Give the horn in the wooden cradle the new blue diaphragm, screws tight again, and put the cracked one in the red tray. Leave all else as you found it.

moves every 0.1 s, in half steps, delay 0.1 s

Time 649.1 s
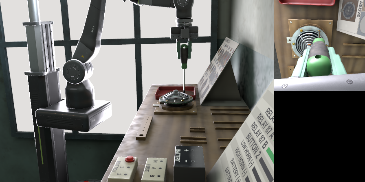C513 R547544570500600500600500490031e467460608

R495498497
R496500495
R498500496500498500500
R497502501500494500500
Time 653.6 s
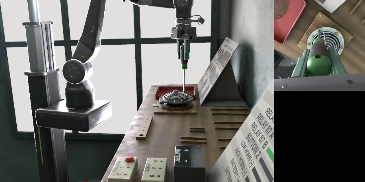C513 R547544571500600499534499406031e467460609

R502506501501560498500
hold
hold
hold
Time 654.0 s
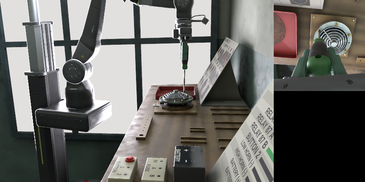C513 R547544571499600499501499400031e467460609

R496502499499490497500
R493498500499478497500
R493496500501486498500
R497494501500500500500
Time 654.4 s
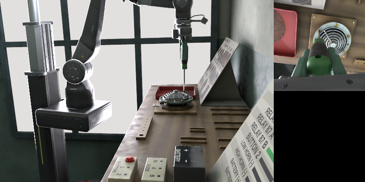C513 R547544571501600499510499401031e465459609

R497490501500500500500
R497490501500494500500
hold
hold
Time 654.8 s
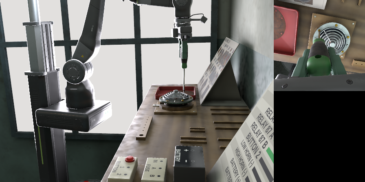C513 R547543571501600499512499401031e465459609

hold
R497470493500456500500
R494446484500412500500
R491444472500400500500
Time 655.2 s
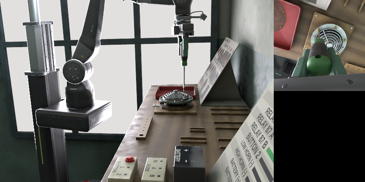C513 R546537569501600500544500410031e464459608

R491454460500400500500
R490466452500400500500
R488478448500400500500
R487492445497398501500
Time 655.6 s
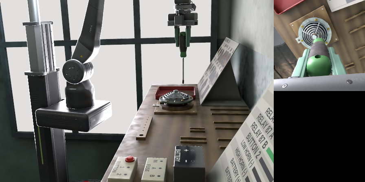C513 R544529559500600501594500466031e465460605

R489504446498398499500
R489516453500400500500
R487526459500400500500
R488536472498398499500
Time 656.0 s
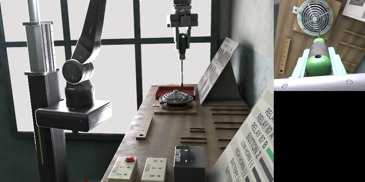C513 R542533548500600501591500542031e467461600

R491540484498406499500
R496524495500442500500
R498506499500480500500
hold
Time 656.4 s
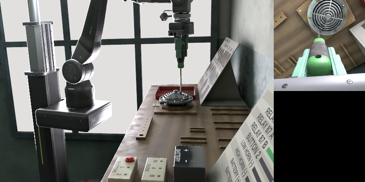C513 R541539545500600500563500578031e468462599

hold
R504510498
R512522494
R509522494
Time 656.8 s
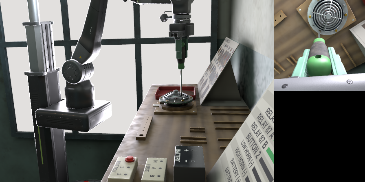C513 R542541544500600500563500577031e469463598

R501516498500508500500
R497506501498546499500
R496506499500586500500
R496506499500604500500
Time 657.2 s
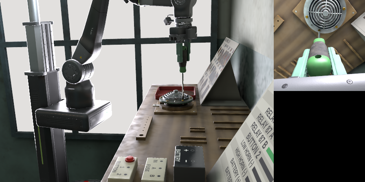C513 R543543544500600500585500552031e470463597

R493506500500610500500
R493506500500610500500
R494506501500608500500
R495506504500608500500
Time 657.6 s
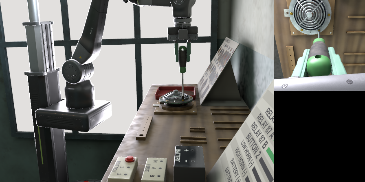C513 R542543544501600500596499472031e469463597

R494506505500610500500
R495506504500610500500
R497506505502608501500
R497506505502608501500
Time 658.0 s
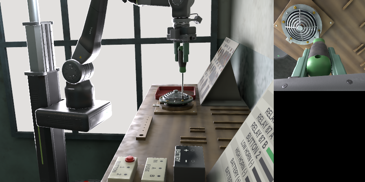C513 R541543544501600500544499410031e468462598

R497506505502608501500
R498504506502608501500
R498504506502610501500
R498504506500610500500
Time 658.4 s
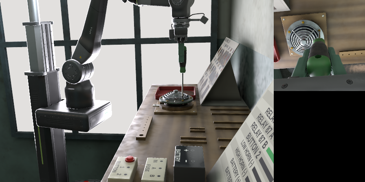C513 R541543545501600500464500407031e468462598

R498504506500608500500
R501506506502608501500
R502506504502610501500
R502506504502610501500
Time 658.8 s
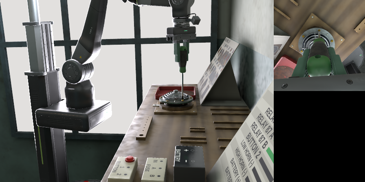C513 R542543546500600499407500464031e468462599

R502506501500608500500
R502506501500608500500
R502506501500610500500
R501506498500610500500
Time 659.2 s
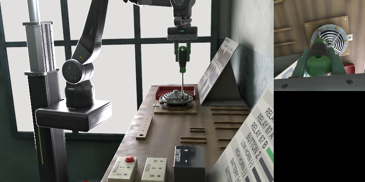C513 R543543546500600499410500544031e469463599

R501506498501608498500
R499506497501608498500
R499506497500610500500
R499506497500610500500
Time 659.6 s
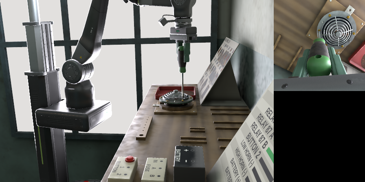C513 R543543545500600500472500596031e470463598

R499504497500600500500
R498496499500562500500
R497490501500516500500
R498488503500458500500
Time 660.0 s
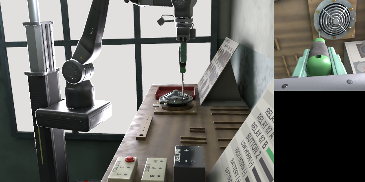C513 R543542544500600500518500598031e470463598

R497492505500414500500
R498496506500396500500
R498498506500394500500
R497500505500394500500
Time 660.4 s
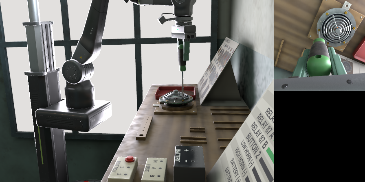C513 R543541545500600500447500585031e469463598

R495498504500392500500
R495498504500392500500
R493498503500392500500
R494498501500392500500
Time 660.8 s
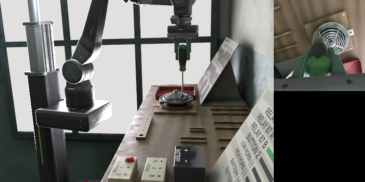C513 R542542546500600500402500518031e469462599

R494498501500394500500
R493498500500394500500
R494498498500392500500
R494498498500392500500
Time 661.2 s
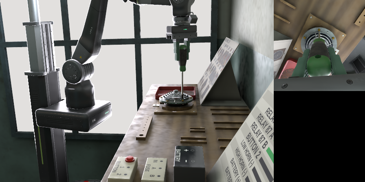C513 R541542546500600500420500440031e468462599

R496498499500392500500
R497498498500392500500
R498498496498392499500
R498498496498394499500
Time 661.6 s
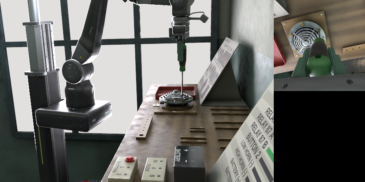C513 R541542545500600500490500400031e468462598

R498496499500394500500
R498498499500392500500
R501498498500392500500
R501498498498392499500
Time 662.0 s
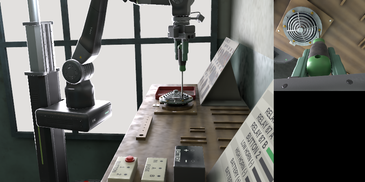C513 R541541544500600500566500425031e468462598

R503498499498392499500
R502498501500392500500
R502500501500392500500
R503500502500394500500
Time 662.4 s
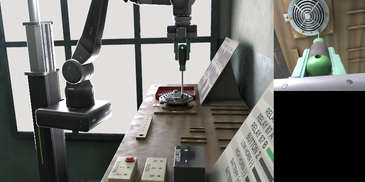C513 R542541544500600500600500499031e469463598

R503498502498394499500
R503498502498392499500
R501498503500400500500
R499506502500438500500
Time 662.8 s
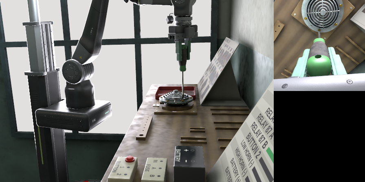C513 R543542544500600500571500571031e470463598

R497512501500486500500
R496510499500542500500
R496504499500588500500
R496504499500606500500
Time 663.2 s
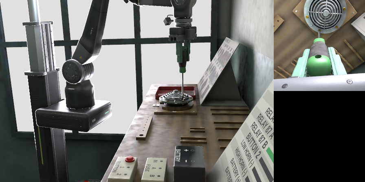C513 R542543544500600500586500551031e470463597

R494504501500608500500
R494504501500610500500
R494506501500610500500
R494506501500610500500
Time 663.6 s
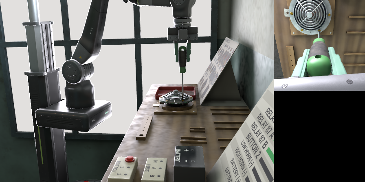C513 R542543544501600500596499472031e469463598

R493506503500602500500
R496506502500564500500
hold
hold
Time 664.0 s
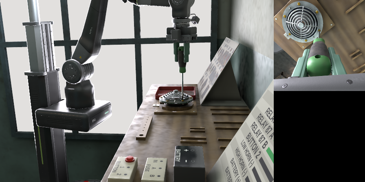C513 R541543544501600500572499431031e469462598

hold
R498504503499548502500
R497504505500594500500
R495504504500608500500
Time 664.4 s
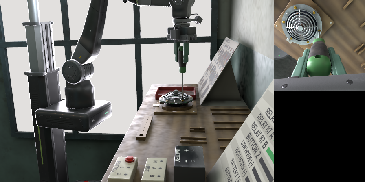C513 R541543545501600500544499410031e468462598

R497504505502608501500
R497506505502610501500
R498506506502610501500
R499506504502610501500
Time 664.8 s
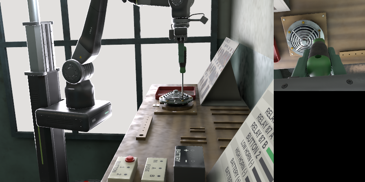C513 R541543545501600500464500407031e468462598

R499506504502610501500
R499506504502610501500
R502506504502608501500
R502506504502608501500
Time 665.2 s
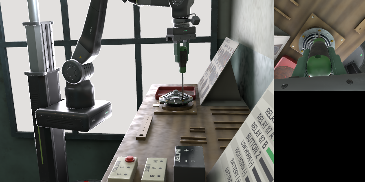C513 R542543546501600500407500463031e468462599

R503504502502610501500
R502504501502610501500
R502506501500610500500
R500506500500610500500
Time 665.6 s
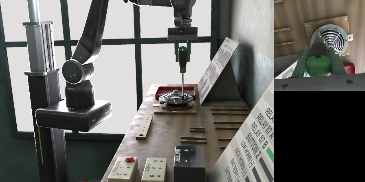C513 R543543546500600499410500544031e469463598

R500506500501610498500
R501506498503610499500
R501506498502610501500
R500506500500610500500
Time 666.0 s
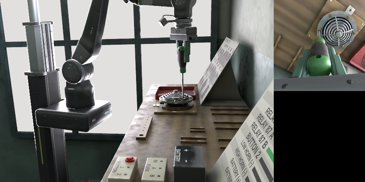C513 R543543545500600500472500596031e470463598

R498506499501602498500
R498506499501564498500
hold
hold
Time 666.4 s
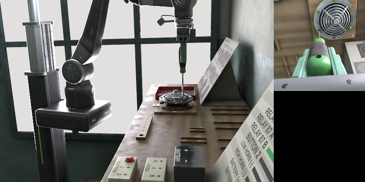C513 R543543544500600500520500598031e470463598

hold
R499498502
R499490502501494498500
R498488503501456498500
R497490505500414500500
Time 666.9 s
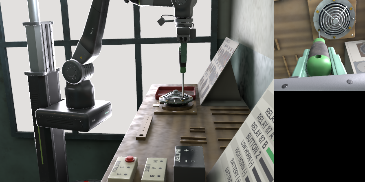C513 R543542545500600500513500599031e470463598

R497494505500396500500
R497496505500392500500
R497496505500392500500
R495496504500394500500
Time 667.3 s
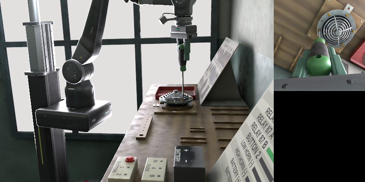C513 R543541545500600500439500579031e469463598

R495498504500394500500
R494498501500392500500
R494496501500392500500
R494494501500392500500
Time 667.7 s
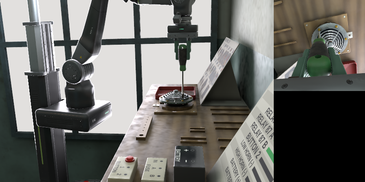C513 R543541546500600500400500508031e469462599

R494496501498392499500
R493496500498392499500
R494496498500394500500
R497496498499394502500
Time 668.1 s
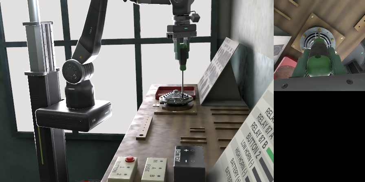C513 R541540546500600500427500432031e468462599

R497496498499392502500
R497496498500392500500
R498496496500392500500
R499498497500392500500
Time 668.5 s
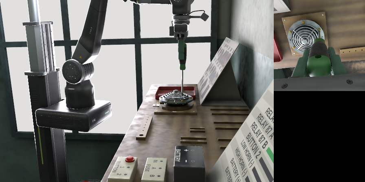C513 R541540545500600500500500400031e468462598

R498498499500392500500
R499496497500392500500
R501496498498394499500
R503498499498394499500
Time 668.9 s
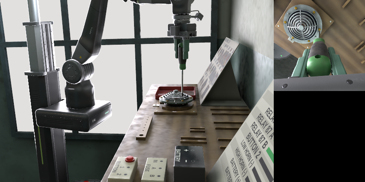C513 R541540544500600500574500433031e468462598

R502496501500392500500
R502496501500392500500
R501496506500392500500
R500496507500392500500
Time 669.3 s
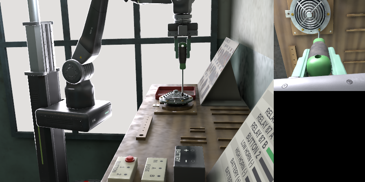C513 R542539544500600500600500509031e469462598

R498496506500392500500
R497498505500400500500
R498498503500438500500
hold
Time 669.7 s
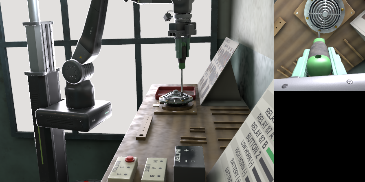C513 R542539545500600500566500575031e469462598

hold
hold
R499508497
R503520495
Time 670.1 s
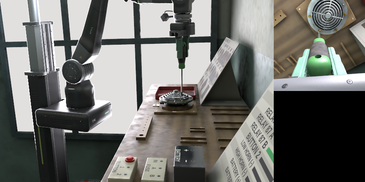C513 R542540545500600500564500577031e469463598

R502522497
R498516499500506500500
R496508499498544499500
R496506499500586500500
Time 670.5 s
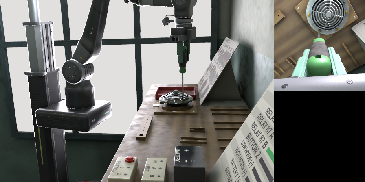C513 R542543544500600500574500567031e470463597

R496506499500606500500
R494506501500610500500
R494506501500608500500
R494506501500608500500
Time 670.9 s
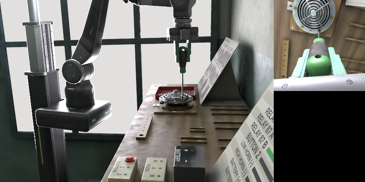C513 R542543544501600500600499492031e469463597

R493506503500610500500
R495506504499610502500
R495506504499608502500
R495506504499608502500
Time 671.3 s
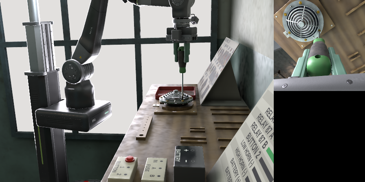C513 R541543544501600500562499421031e469462598

R497506505500608500500
R497506505501608503500
R498506506501610503500
R498506506500610500500
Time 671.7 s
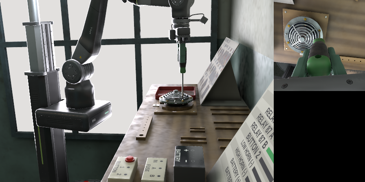C513 R541543545501600500484500401031e468462598

R498506506500608500500
R499506504502608501500
R501506503502610501500
R501506503502610501500
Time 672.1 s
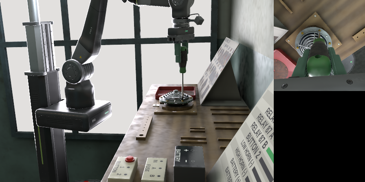C513 R542543546501600499416500446031e468462599

R501506503502608501500
R502506501502608501500
R502508501502608501500
R502508501502610501500
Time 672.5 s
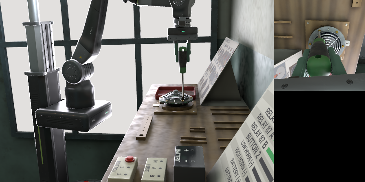C513 R543543546500600499403500524031e469463598

R500508500502610501500
R501508498502608501500
R499508497502608501500
R499508497500610500500
